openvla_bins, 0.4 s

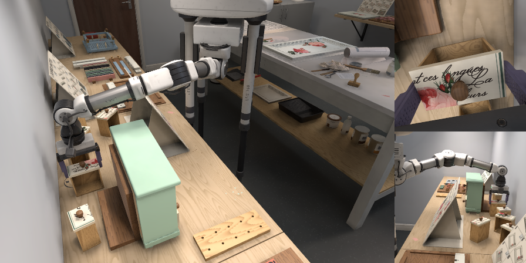R -395 129 937, 0 83 55, -88 27 -40, 100. Base. Camera 718, 0 -83 -55

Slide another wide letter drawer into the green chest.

128 124 125 128 128 128 210 128 128 128
